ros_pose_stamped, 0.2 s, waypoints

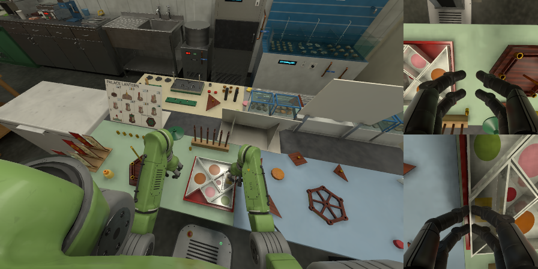R 428 -90 897, -1 5 -100, -1 100 5, 0, tips 18 -7 145, 18 6 145, -18 6 145, -18 -6 145. L 333 220 1019, 1 0 -100, 0 100 0, 16, tips 19 16 147, 18 -16 146, -18 -16 146, -18 16 147. Base. Camera 105 18 1662, 59 15 -79, 24 -97 0
right_pose: {position: {x: 0.4282, y: -0.0897, z: 0.8968}, orientation: {x: 0.006, y: -1.000, z: -0.026, w: 0.006}}
right_gripper: {position: 0.0000}
right_thumb: {thumb_x: 0.0185, thumb_y: -0.0066, thumb_z: 0.1452}
right_index: {index_x: 0.0184, index_y: 0.0056, index_z: 0.1453}
right_middle: {middle_x: -0.0184, middle_y: 0.0058, middle_z: 0.1453}
right_ring: {ring_x: -0.0184, ring_y: -0.0064, ring_z: 0.1453}
left_pose: {position: {x: 0.3328, y: 0.2203, z: 1.0194}, orientation: {x: 0.000, y: 1.000, z: -0.001, w: 0.003}}
left_gripper: {position: 0.0157}
left_thumb: {thumb_x: 0.0185, thumb_y: 0.0159, thumb_z: 0.1466}
left_index: {index_x: 0.0184, index_y: -0.0158, index_z: 0.1462}
left_middle: {middle_x: -0.0184, middle_y: -0.0157, middle_z: 0.1464}
left_ring: {ring_x: -0.0184, ring_y: 0.0162, ring_z: 0.1466}
base: {forward: 0.0000, left: 0.0000, turn_left: 0.000}

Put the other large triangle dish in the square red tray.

right_pose: {position: {x: 0.4283, y: -0.0897, z: 0.8912}, orientation: {x: 0.006, y: -1.000, z: -0.027, w: 0.005}}
right_thumb: {thumb_x: 0.0185, thumb_y: 0.0195, thumb_z: 0.1291}
right_index: {index_x: 0.0184, index_y: -0.0352, index_z: 0.1113}
right_middle: {middle_x: -0.0184, middle_y: -0.0336, middle_z: 0.1133}
right_ring: {ring_x: -0.0184, ring_y: 0.0338, ring_z: 0.1135}
left_pose: {position: {x: 0.3326, y: 0.2203, z: 1.0194}, orientation: {x: 0.000, y: 1.000, z: -0.001, w: 0.003}}
left_gripper: {position: 0.0158}
left_thumb: {thumb_x: 0.0185, thumb_y: 0.0155, thumb_z: 0.1458}
left_index: {index_x: 0.0184, index_y: -0.0157, index_z: 0.1466}
left_middle: {middle_x: -0.0184, middle_y: -0.0158, middle_z: 0.1463}
left_ring: {ring_x: -0.0184, ring_y: 0.0169, ring_z: 0.1459}
